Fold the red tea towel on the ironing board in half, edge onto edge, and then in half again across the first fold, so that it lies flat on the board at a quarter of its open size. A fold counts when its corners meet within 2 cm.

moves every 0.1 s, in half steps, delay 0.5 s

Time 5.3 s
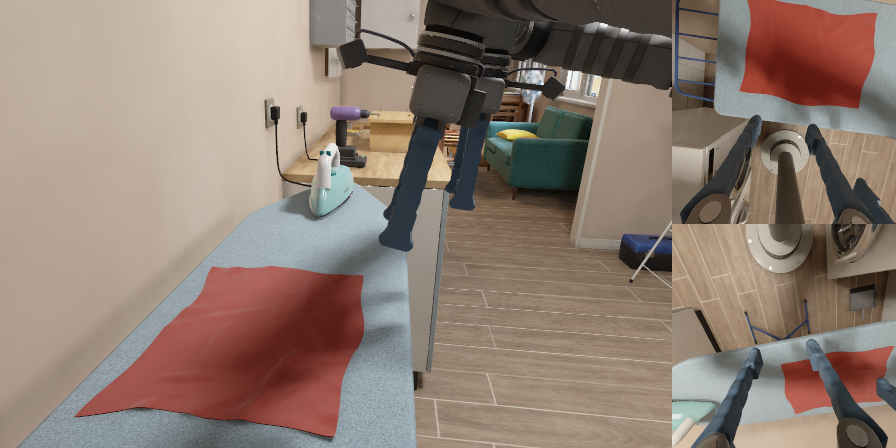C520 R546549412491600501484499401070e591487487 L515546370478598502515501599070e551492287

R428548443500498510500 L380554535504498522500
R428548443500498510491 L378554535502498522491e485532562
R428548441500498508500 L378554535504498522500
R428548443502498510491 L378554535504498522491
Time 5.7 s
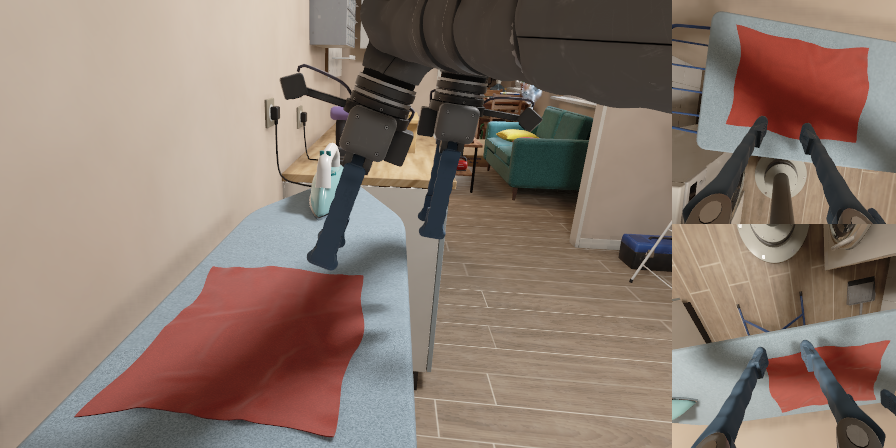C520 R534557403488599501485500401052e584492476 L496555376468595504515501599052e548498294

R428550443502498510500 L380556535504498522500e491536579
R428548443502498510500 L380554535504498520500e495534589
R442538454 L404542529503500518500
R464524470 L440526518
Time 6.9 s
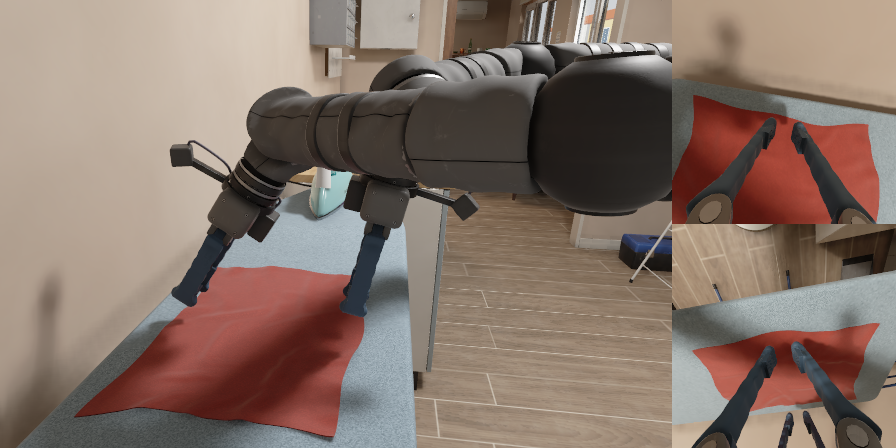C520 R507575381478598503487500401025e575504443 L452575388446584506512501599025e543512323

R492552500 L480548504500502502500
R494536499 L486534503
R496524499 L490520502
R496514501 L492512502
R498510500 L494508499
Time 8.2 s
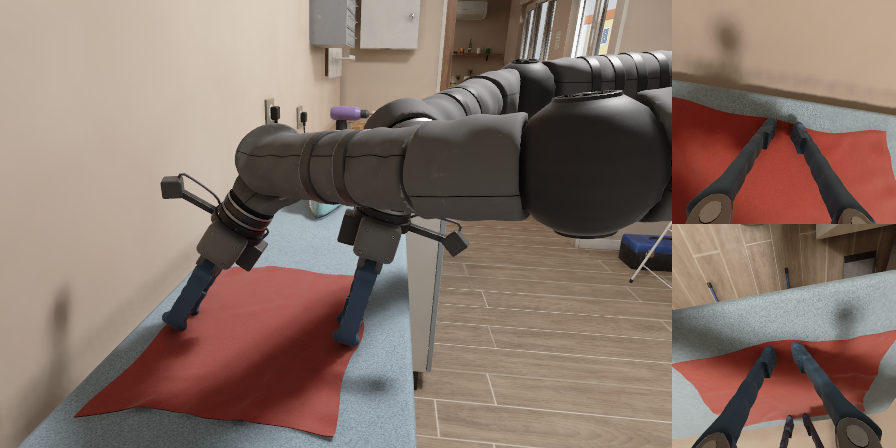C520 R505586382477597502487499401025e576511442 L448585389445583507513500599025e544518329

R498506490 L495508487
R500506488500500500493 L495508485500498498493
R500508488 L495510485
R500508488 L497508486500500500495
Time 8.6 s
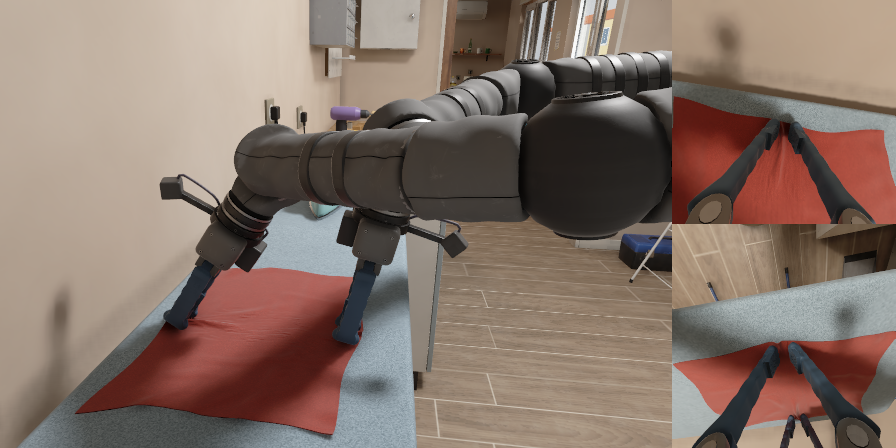C520 R505586381477597502487499401015e576511441 L447586389445583507513500599015e544518329

R498508492500500500495 L496508489
L497508493
hold
R502506500
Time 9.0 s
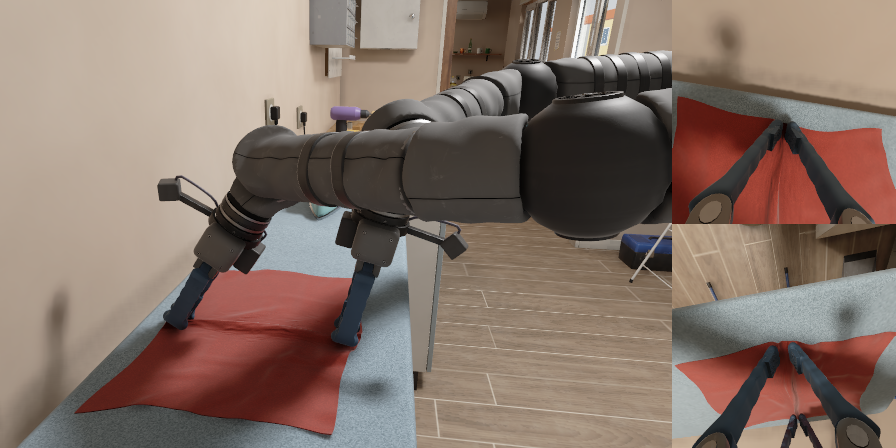C520 R505586380477597502487499401015e576511440 L447586388445583507513501599005e544518328

hold
R502506498
hold
hold
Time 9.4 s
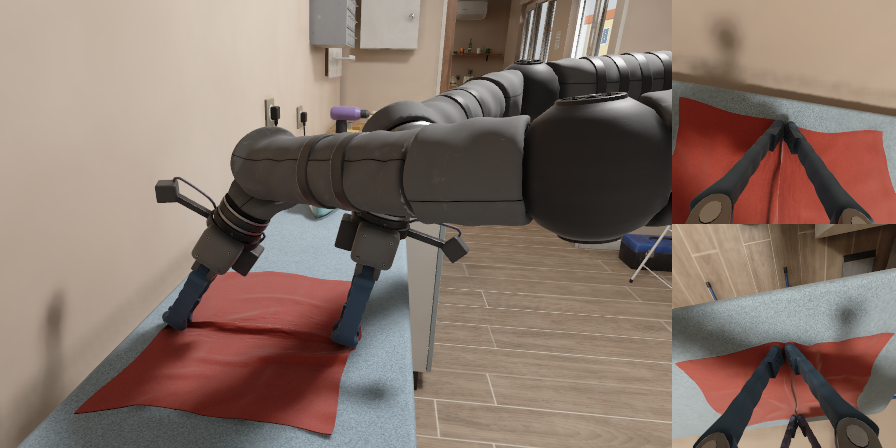C520 R505587379477597502487499401005e576512438 L447586387445583507513500599001e544518327

hold
R501472496 L498466492
R503438493 L500426490
R502408489 L500388490
R502396487 L506378489498502500500
R500398480498502500500 L507382482496504499500
R503402471496502501500 L507386474492506501500
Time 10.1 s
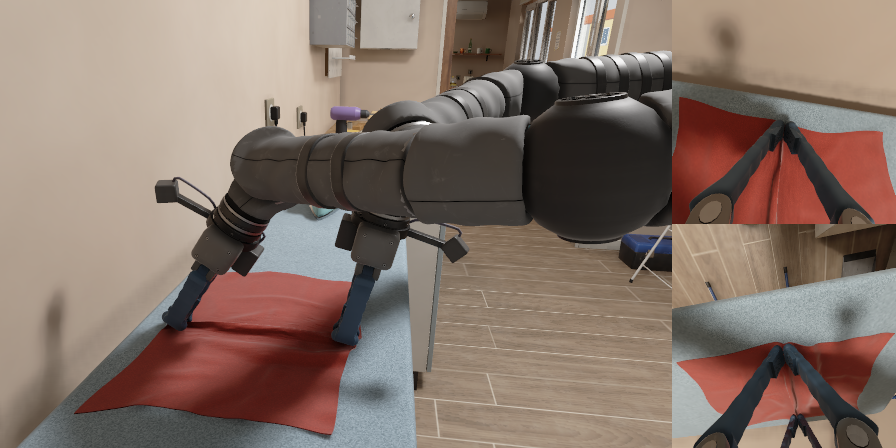C520 R505587379476597502487499401001e576512438 L447586387445583507513500599001e544518327

R505404464494506503500 L510390466488510502500
R506408456491508504500e505458483 L513394459482514503500
R506410446487512507500e504464481 L515398450478518504500
R506414438485514509500 L517406450476518505500
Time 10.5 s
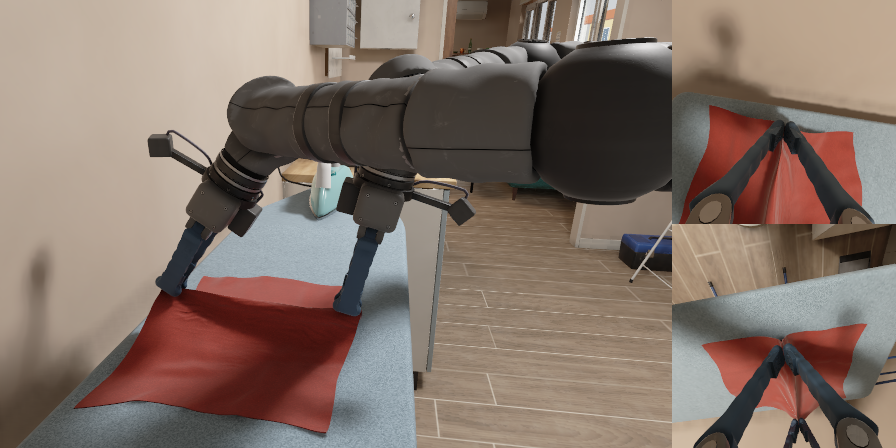C520 R505573377477597502487499401000e575504438 L447570385445583507513501599001e543510323

R507416431483518509500 L513434461482514503500
R508424427481518510500
R506446446485514507500 L502488491
hold
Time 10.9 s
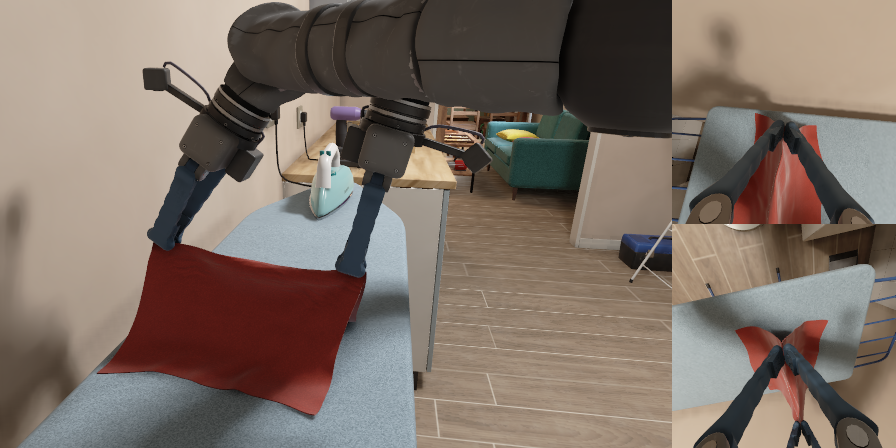C520 R505557371475597499484495401000e576495436 L449552379444583504519508598001e543499317

R502490489496502503500
hold
hold
hold
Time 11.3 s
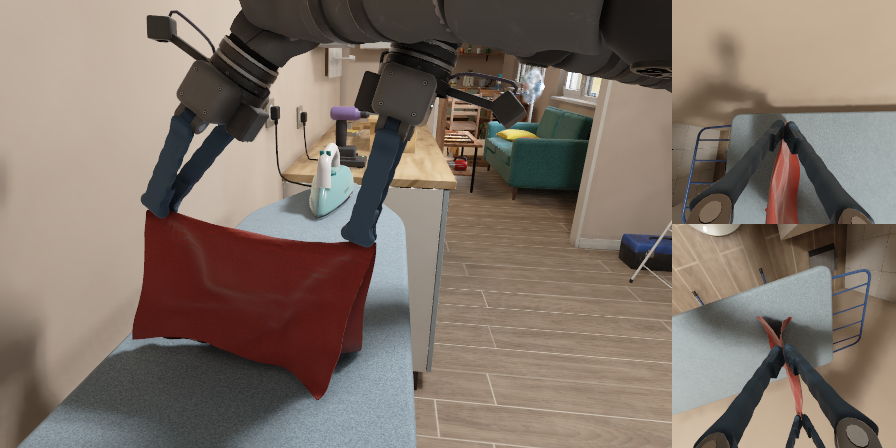C520 R507544360470595493475485404000e577490431 L451541373442582501526517595001e544491311

hold
hold
hold
hold
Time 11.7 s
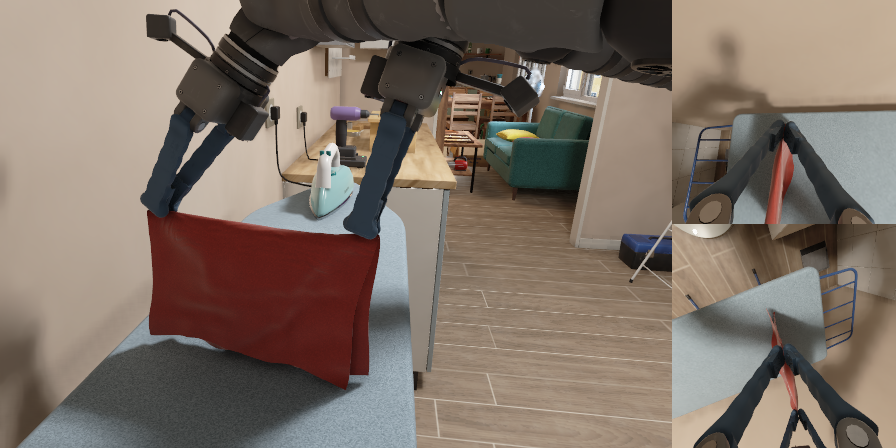C520 R507542358468594491474482405000e577488430 L451541373443582501526518595001e545490311

hold
hold
hold
hold
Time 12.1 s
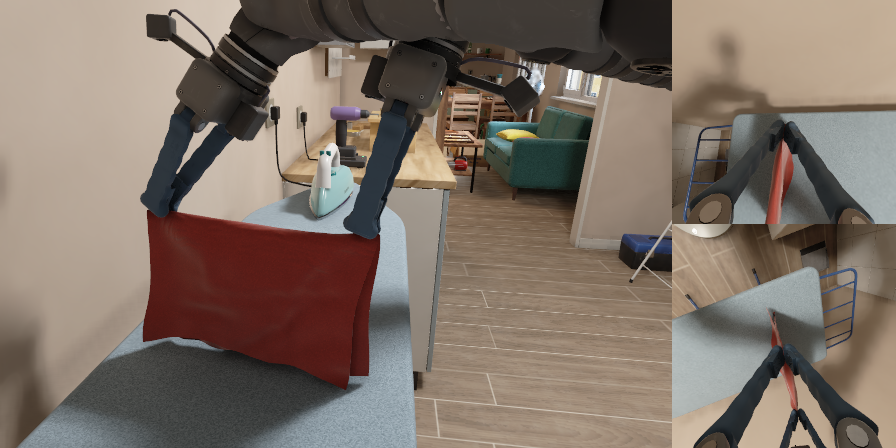C520 R507542358468594491474482405000e577488431 L451541373443582501526518595001e545490311

hold
hold
hold
R506508521492500502500 L506508523492500502500
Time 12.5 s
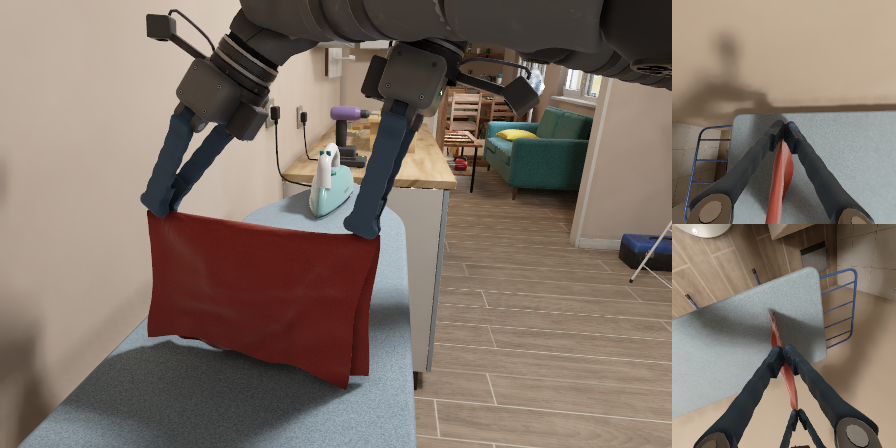C520 R507542358468594491474482405000e577488431 L451541373443582501526518595001e545490311

R511518545487500505500 L513518546485500505500e498482551
R517530570481500506500 L519530570481500506500e498482576
R522542581481500506500 L521540579479500508500
R525554587481500506500e511570642 L524554585481500506500
R527568597483500505500e523580642 L527568597483500505500e503516609
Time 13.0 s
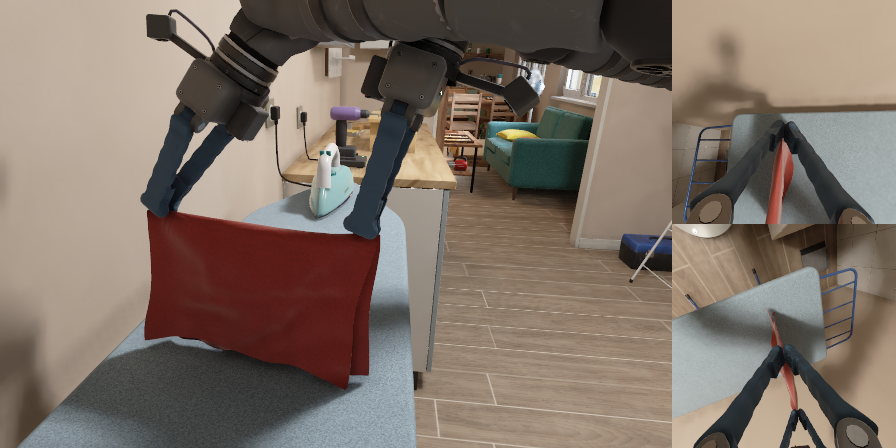C520 R507542358468594491474482405000e577488431 L451541373443582501526518595001e544490311

R529584607484500503500 L529584607485500505500e509530622
R532598612486500503500 L529594610487500505500
R532602612488500502500 L531600610489500504500
R533602608490500502500 L531602608489500504500
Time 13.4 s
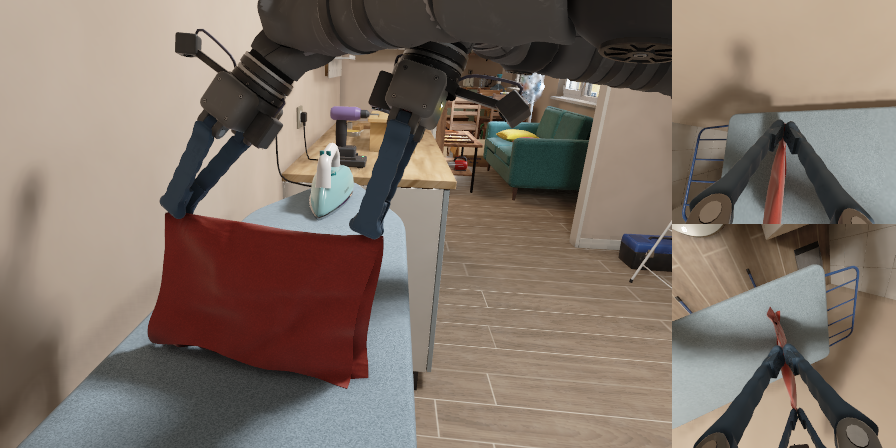C520 R509545365465593485474475407000e576494448 L453544381441580495526525593001e544488321

R530598602492500502500 L530598602491500504500
R528594594492500500500 L529592596492502502500
R524582581 L524580583
R519564566496500501514 L519564568498500500513
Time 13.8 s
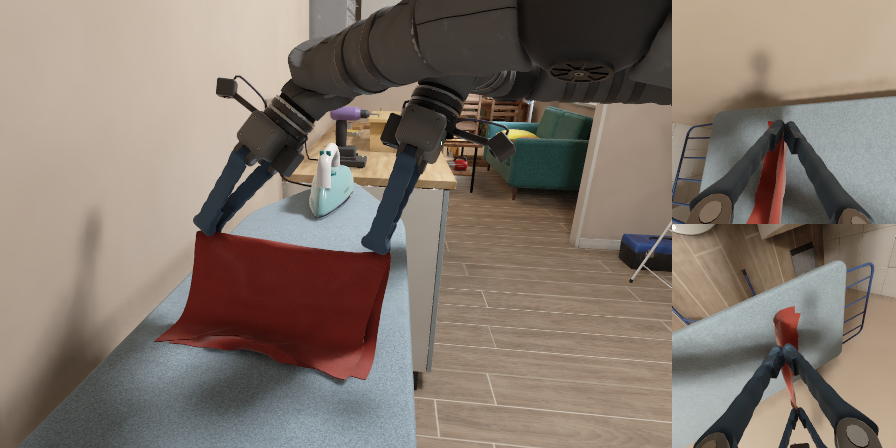C520 R514558383462589475475464410000e581507471 L457558398438577486525536590001e545493340

R512540542 L513540544498500502500
R507520527500500502525 L507520525498500502524
R505506517500500500500 L505504515
R505498513 L505498513
